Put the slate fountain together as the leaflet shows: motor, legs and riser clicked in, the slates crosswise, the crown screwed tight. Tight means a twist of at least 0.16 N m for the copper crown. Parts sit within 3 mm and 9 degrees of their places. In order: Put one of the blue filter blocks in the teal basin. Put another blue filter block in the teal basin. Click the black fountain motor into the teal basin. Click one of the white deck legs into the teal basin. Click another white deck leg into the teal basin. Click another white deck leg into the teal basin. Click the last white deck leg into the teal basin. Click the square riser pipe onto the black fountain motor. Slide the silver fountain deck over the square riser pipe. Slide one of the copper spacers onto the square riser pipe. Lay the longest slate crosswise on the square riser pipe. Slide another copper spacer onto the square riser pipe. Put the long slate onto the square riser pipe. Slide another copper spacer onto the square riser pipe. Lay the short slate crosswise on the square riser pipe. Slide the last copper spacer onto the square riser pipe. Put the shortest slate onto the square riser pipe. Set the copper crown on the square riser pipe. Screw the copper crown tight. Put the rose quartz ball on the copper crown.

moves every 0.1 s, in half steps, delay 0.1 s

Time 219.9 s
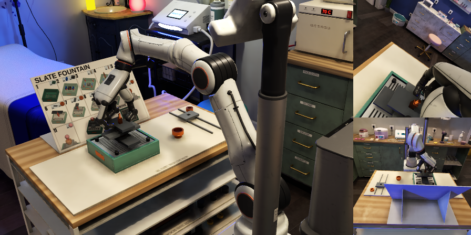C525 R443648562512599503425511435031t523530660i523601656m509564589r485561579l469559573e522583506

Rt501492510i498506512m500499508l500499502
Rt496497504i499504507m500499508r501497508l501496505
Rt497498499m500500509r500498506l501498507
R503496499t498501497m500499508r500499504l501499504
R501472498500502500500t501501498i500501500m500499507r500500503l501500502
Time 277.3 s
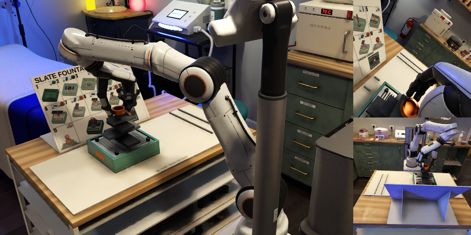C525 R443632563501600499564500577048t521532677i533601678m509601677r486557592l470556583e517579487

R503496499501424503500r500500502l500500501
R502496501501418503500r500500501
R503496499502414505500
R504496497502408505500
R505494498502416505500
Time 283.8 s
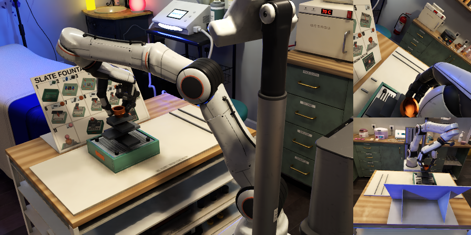C525 R443631562499600501583500556037t521536676i534595677m508595677r485560580l469560572e512582490

R504506502498514499500
hold
hold
Rt502511498i499495499m500496499
Rt500502500i500499500m500499500
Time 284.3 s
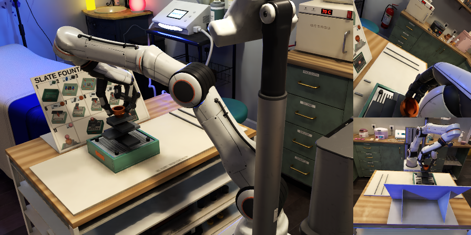C525 R443632562499600501588500547037t521536676i534595677m508595677r485560580l469560572e507586493

Rt500499500i500501500m500501500
Rt500499500i500502500m500502500
Rt500499500i500502500m500503500
Rt500498500i500503500m500503500
R503498499
hold
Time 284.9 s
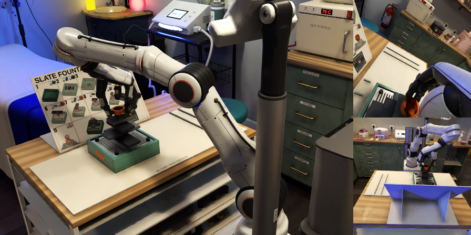C525 R443632563500600500588500547043t521533677i534598678m508598677r485560580l469560572e506586493

R503496499500496500500m500501500r500499502l500499502
R503494499500484500500i500501500m500502500r500498506
R503492499500468500500t501500500r500499505l501497507
R504494500500450500500i500502501r500499509l502496506
R503496499502440501500r500499507l501498507
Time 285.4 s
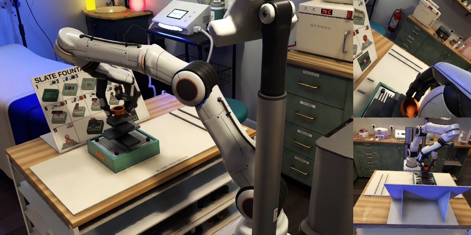C525 R443632563500600500579500562047t521532677i534600678m508601677r486558586l469557577e513581489

R503498499501432503500r500499506l501500505
R503496499501426503500m501500501l501500503
R503496499501422503500r500500502l500500502
R504496497502414505500l500500501
R504496497502408505500
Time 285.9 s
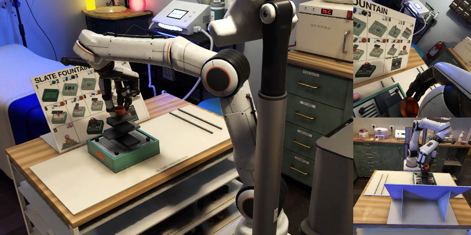C525 R443632562502600499520501598048t521532677i534601678m509601678r486557593l470555584e534572479

R503494499502414505500
R504494500502426505500
R504496500502432505500
R504496500500436504500
R504496502501440503500
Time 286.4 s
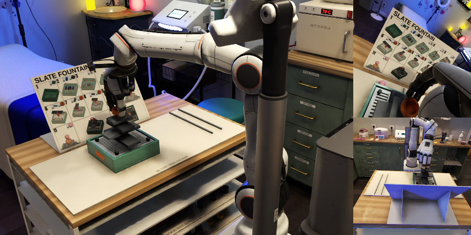C525 R443632562501600499453502588048t521532677i534601678m509601678r486557594l470555584e545571473

R502496501501446503500
R503496499500446504500
R504498502500444504500
R504500502499444502500
R502498501499444502500
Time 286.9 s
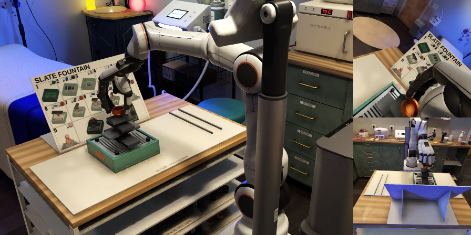C525 R443632561501600500414501550048t521532677i534601678m509601678r486557594l470555584e545571475

R502500501497440501500
R502500501497436501500
R502500501497432501500
R503498499497428501500
R504500500497422501500
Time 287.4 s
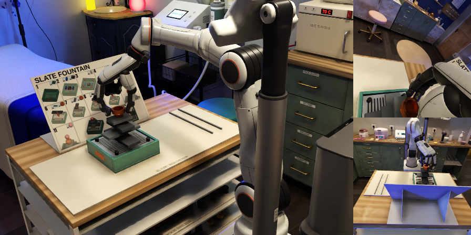C525 R443632561501600501400501492048t521532677i534601678m509601678r486557594l470555584e538573487

R504500502496420498500
R501500503496426498500
R500500500496430498500
R501500498496448498500
R500500500496478495500
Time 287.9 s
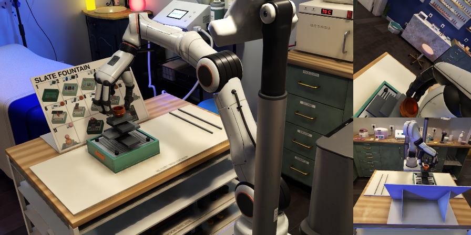C525 R444632562499600502431500428048t521532677i534601678m509601678r486557594l470555584e524583506

hold
hold
Rt500501500i500498500m500499500
Rt500505500i500493500m500494500
Rt500505500
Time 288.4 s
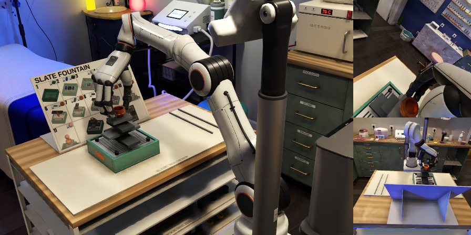C525 R443632562501600500438500421047t521532677i534601679m509601678r486557594l470555584e520587510

Rt500505500i500493500m500494500
Rt500502499i500497499m500499499
Rt500509498i499495498m499496498r500500498l501500499
Rt501516496i499493497m499493497r500500496l501501496
Rt501519496i499491498m499492497r500500496
Rr500500496l501501496
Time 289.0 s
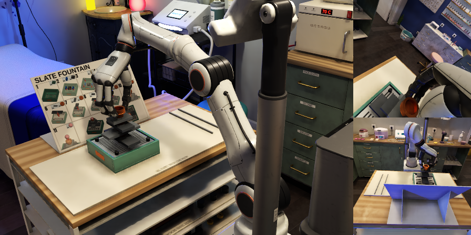C525 R443632562501600500438500422038t521536676i534595678m509595678r486557592l470556583e520587510

R504498497502508501500r500500496l501501497
R504498497500522500500r500501496l501501497
R504498497500542500500t502517496i498491498r500501496l500501497
R504498497502564501500
R505498498501576503500t504517496r500501496l500501497
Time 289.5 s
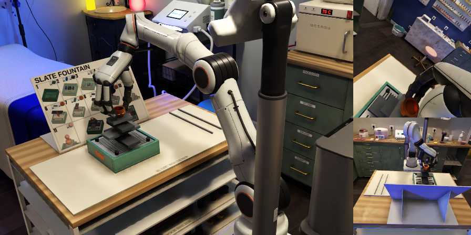C525 R444632561502600499425501434037t520537676i534594678m508595678r486558585l470558577e524583506

R504498497503578504500
R504498497504580502500r500501497l500501497
R504498497504576502500r499501497
R504498497504570502500
R504498497504566502500r499502499
